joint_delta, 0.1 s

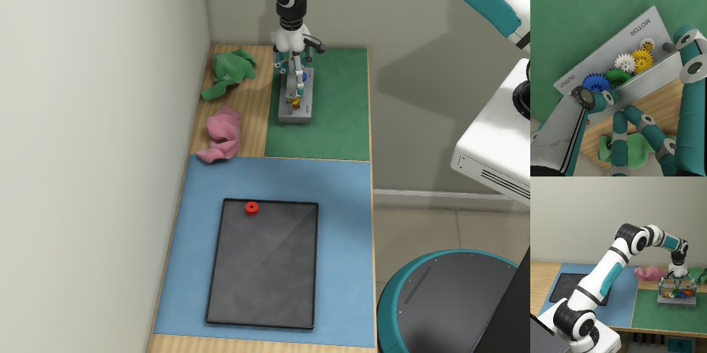R joints -1 59 73 0 49 -32, 713 8 113, 0 0 -100, 84 54 0, 14, tips 0 -15 147, 89 -29 145, 7 13 147, -7 13 147, -89 -29 145. Torso joints 808. Camera -72 1106 1307, 40 -49 -78, -80 -60 -3

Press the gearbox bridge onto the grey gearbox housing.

R500503503499490500486t500514492i501500500m495489494r506489493l500500500
